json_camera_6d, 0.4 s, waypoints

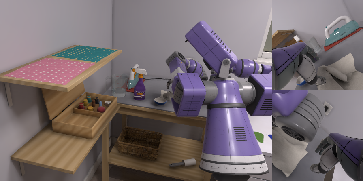R 525 -17 1543, -6 90 44, -1 -44 90, 41, tips 15 19 125, 21 74 125, 4 75 126, -12 75 122. L 259 -9 1587, -50 76 41, 85 52 8, 56, tips 15 -11 124, 21 -82 126, 4 -82 125, -13 -82 122. Base. Camera 676, 6 -92 -40
{"right": {"position": [0.525, -0.017, 1.543], "rotation": [-0.998, -0.049, -0.038, -0.012, -0.442, 0.897], "gripper": 0.041, "thumb": [0.015, 0.019, 0.125], "index": [0.021, 0.074, 0.125], "middle": [0.004, 0.075, 0.126], "ring": [-0.012, 0.075, 0.122]}, "left": {"position": [0.259, -0.009, 1.587], "rotation": [0.146, -0.388, 0.910, 0.852, 0.517, 0.083], "gripper": 0.056, "thumb": [0.015, -0.011, 0.124], "index": [0.021, -0.082, 0.126], "middle": [0.004, -0.082, 0.125], "ring": [-0.013, -0.082, 0.122]}, "base": [0.000, 0.000, 0.000]}

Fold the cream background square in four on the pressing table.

{"right": {"position": [0.525, -0.018, 1.543], "rotation": [-0.998, -0.049, -0.037, -0.012, -0.442, 0.897], "gripper": 0.041, "thumb": [0.015, 0.018, 0.125], "index": [0.021, 0.074, 0.125], "middle": [0.004, 0.075, 0.126], "ring": [-0.012, 0.075, 0.122]}, "left": {"position": [0.265, -0.048, 1.570], "rotation": [0.295, -0.344, 0.891, 0.862, 0.499, -0.093], "gripper": 0.056, "thumb": [0.015, -0.010, 0.124], "index": [0.021, -0.083, 0.125], "middle": [0.004, -0.082, 0.125], "ring": [-0.013, -0.083, 0.122]}, "base": [0.000, 0.000, 0.000]}
